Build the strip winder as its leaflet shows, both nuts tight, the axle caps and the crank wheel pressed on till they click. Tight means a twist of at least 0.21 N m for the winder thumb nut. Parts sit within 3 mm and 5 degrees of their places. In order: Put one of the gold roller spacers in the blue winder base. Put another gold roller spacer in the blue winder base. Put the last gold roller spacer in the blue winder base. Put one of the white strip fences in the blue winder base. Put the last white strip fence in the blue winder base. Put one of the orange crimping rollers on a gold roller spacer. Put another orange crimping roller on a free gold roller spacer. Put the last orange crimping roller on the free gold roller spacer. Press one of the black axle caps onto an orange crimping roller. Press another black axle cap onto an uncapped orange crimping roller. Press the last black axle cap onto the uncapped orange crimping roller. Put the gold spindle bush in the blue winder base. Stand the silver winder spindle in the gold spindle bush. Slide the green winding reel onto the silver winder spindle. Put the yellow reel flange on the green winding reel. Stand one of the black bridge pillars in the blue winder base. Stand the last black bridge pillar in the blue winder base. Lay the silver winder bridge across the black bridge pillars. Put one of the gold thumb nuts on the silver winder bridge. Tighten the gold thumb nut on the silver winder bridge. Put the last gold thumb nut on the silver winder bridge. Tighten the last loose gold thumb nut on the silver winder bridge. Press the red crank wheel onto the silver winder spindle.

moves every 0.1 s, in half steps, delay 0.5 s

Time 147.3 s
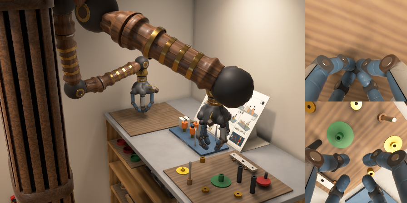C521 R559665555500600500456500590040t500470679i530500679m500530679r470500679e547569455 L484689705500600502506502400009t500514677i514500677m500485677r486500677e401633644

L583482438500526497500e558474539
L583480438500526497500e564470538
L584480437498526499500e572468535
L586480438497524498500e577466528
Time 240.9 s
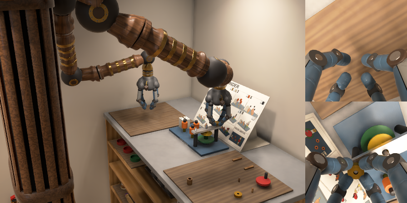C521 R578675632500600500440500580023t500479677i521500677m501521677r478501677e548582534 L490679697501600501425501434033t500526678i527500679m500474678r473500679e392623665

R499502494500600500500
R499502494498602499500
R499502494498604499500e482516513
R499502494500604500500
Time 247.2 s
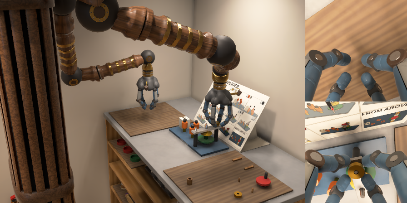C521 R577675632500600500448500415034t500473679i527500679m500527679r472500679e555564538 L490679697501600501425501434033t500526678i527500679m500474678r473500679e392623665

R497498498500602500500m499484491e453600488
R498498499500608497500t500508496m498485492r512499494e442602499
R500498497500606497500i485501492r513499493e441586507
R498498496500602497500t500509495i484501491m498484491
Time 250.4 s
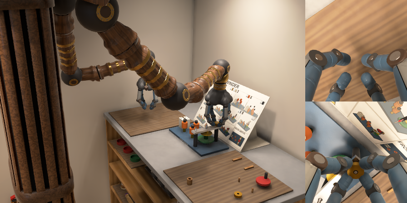C521 R577676632499600500531500405024t500478678i521500678m500521678r478500677e517609546 L490679697501600501425501434033t500526678i527500679m500474678r473500679e392623665

R498496496t500506497i491501495m499490495r508500496
R498494496t500502499i497500499m500497499r502500499
Rt500499500i501500500m500501500r499500500
Rt500499500i501500500m500501500r499500500
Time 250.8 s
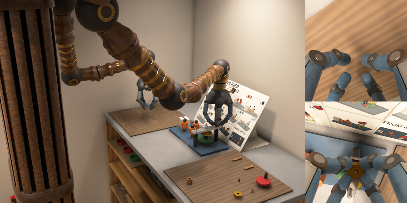C521 R577676632499600500488500401024t500478678i521500678m500521678r478499678e515609548 L490679697501600501425501434033t500526678i527500679m500474678r473500679e392623665

Rt500498500i502500500m500502500r498500500
R498494499503494500500t500498499i502500499m500502499r498500499
R498492499503458500500t500494500i506500500m500507500r494500500
R500494497500420500500i506500500m500507500
R501494496500404500500
R501494496500402500500r497501501e526484490
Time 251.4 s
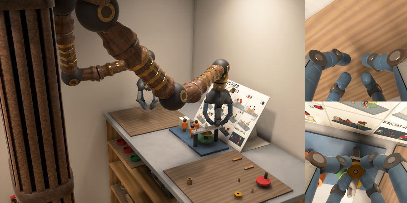C521 R577675632500600500489500401028t500476678i524500679m500523679r476499678e515609548 L490679697501600501425501434033t500526678i527500679m500474678r473500679e392623665

R500496497500400500500i502500501
R498498496500400500500
R498500496500402503500m500501500
R500498497500402503500
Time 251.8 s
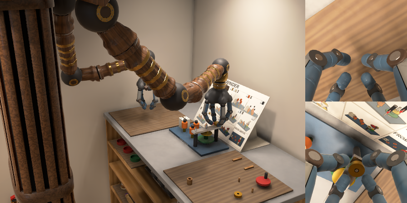C521 R576674632500600500520500402038t500470678i528500678m500528678r472499678e516609546 L490679697501600501425501434033t500526678i527500679m500474678r473500679e392623665

R500496497502402501500e527482491
R497498498502402501500
R501498496500402500500
R500498497500402500500
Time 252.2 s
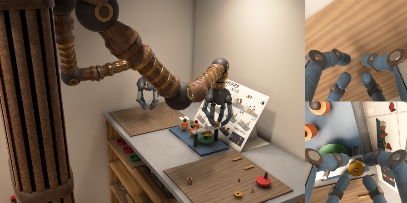C521 R576674632500600500587500451042t500469678i531500679m500531679r469500678e520607543 L490679697501600501425501434033t500526678i527500679m500474678r473500679e392623665

R498498499502402501500
R500498497502402501500e528478494
R498496496500402500500
R499498494500402500500
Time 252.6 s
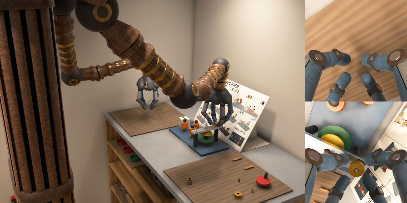C521 R577674631500600499597500524042t500469678i531500679m500531679r469500679e525605541 L490679697501600501425501434033t500526678i527500679m500474678r473500679e392623665

R500498497500400500500
R500498497499402502500
R497498498500402503500e526472500
R500496497502402501500
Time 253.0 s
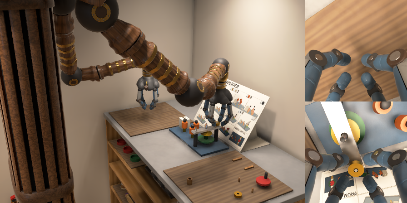C521 R577674631500600499554500584042t500469678i531500679m500531679r469500679e530602538 L490679697501600501425501434033t500526678i527500679m500474678r473500679e392623665

R501496496500402500500
R498498496500400500500
R497498498502400501500
R498496499502402501500
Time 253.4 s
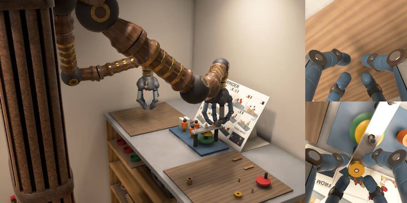C521 R578674631500600499481501598042t500469678i531500679m500531679r469500679e534598537 L490679697501600501425501434033t500526678i527500679m500474678r473500679e392623665

R500498497500402500500e522472502
R500498497500402500500
R498500499502398501500e536446503
R497500498502394501500e552412508
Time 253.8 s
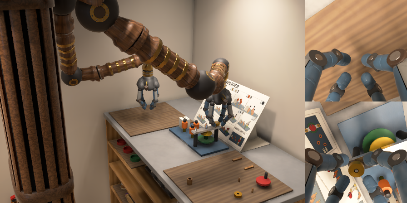C521 R578674632501600500418501558042t500469678i531500679m500531679r469500679e538594535 L490679697501600501425501434033t500526678i527500679m500474678r473500679e392623665

R502500494500396500500e552400516
R499500494502400501500e542402524
R501500496502420501500t500504500i494500499m500496500r504500500e526426526
R501498496502460501500
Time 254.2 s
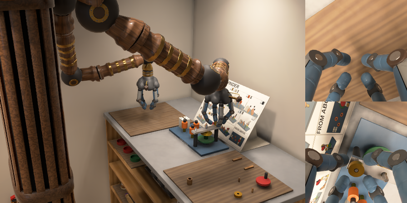C521 R577674633500600500401500486042t500469678i531500679m500531679r469500679e543589534 L490679697501600501425501434033t500526678i527500679m500474678r473500679e392623665

Rt500504500m500496500r505500500
Rt500504500i496500500m500495500r505500500
R500498497t500504500i496500500m500495500r505500500
Rm500495500
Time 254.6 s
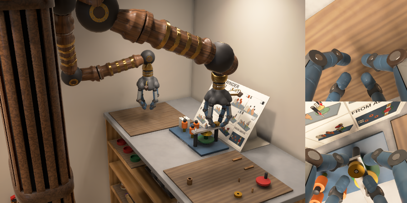C521 R577675632501600500439500421042t500469678i531500679m500531679r469500679e553569536 L490679697501600501425501434033t500526678i527500679m500474678r473500679e392623665

R498500499500520500500t500504498i494500497m500494497r507500497e491518505
R497498498500562500500t500507496i489500494m500489494r513499493e478558493
R497498498500594500500t500508496i488500493m499488493r513499493e462590487
R498498499500606500500t500508496i487501493m499488493r513499493e447602493
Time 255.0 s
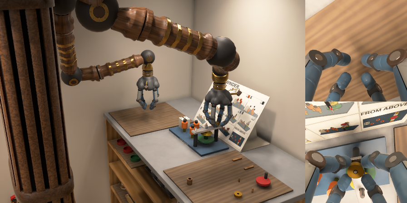C521 R577675632500600501448500415031t500475678i525500679m500526679r475500679e555565537 L490679697501600501425501434033t500526678i527500679m500474678r473500679e392623665

R500498497500608500500t500509495i484501491m498486492r515499492e437600506
R498498496498604499500t500510494i482501490m498484491r517499491e444574512
R498498496500602497500
R498498496500600497500t500511494m499483491r518499490
